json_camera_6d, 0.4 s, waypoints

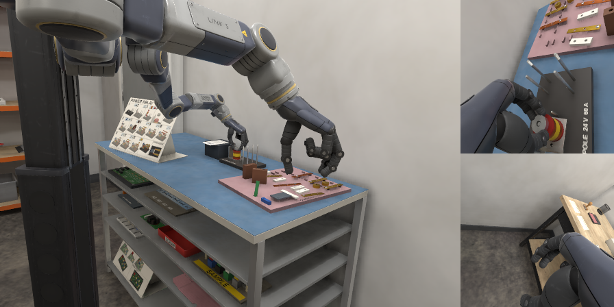R 145 27 603, -3 97 24, 100 3 0, 49, tips 15 14 125, 24 79 126, 6 78 125, -10 40 66, -21 40 60. L 31 -29 1521, -2 97 25, -97 -8 24, 19, tips 14 -31 124, 24 -64 125, 6 -65 125, -10 -42 56, -22 -41 51. Base. Camera 428, 4 -97 -25
{"right": {"position": [0.145, 0.027, 0.603], "rotation": [0.004, -0.245, 0.970, 0.999, 0.033, 0.004], "gripper": 0.049, "thumb": [0.015, 0.014, 0.125], "index": [0.024, 0.079, 0.126], "middle": [0.006, 0.078, 0.125], "ring": [-0.010, 0.040, 0.066], "little": [-0.021, 0.040, 0.060]}, "left": {"position": [0.031, -0.029, 1.521], "rotation": [-0.256, 0.233, -0.938, -0.966, -0.083, 0.243], "gripper": 0.019, "thumb": [0.014, -0.031, 0.124], "index": [0.024, -0.064, 0.125], "middle": [0.006, -0.065, 0.125], "ring": [-0.010, -0.042, 0.056], "little": [-0.022, -0.041, 0.051]}, "base": [0.000, 0.000, 0.000]}

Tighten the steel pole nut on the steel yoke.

{"right": {"position": [0.144, 0.027, 0.602], "rotation": [0.004, -0.245, 0.970, 0.999, 0.033, 0.004], "gripper": 0.049, "thumb": [0.015, 0.014, 0.124], "index": [0.024, 0.079, 0.126], "middle": [0.006, 0.078, 0.125], "ring": [-0.010, 0.040, 0.066], "little": [-0.022, 0.040, 0.059]}, "left": {"position": [0.032, -0.028, 1.519], "rotation": [0.083, 0.255, -0.963, -0.996, -0.007, -0.087], "gripper": 0.024, "thumb": [0.014, -0.027, 0.124], "index": [0.024, -0.068, 0.126], "middle": [0.005, -0.069, 0.125], "ring": [-0.010, -0.042, 0.056], "little": [-0.021, -0.041, 0.051]}, "base": [0.000, 0.000, 0.000]}
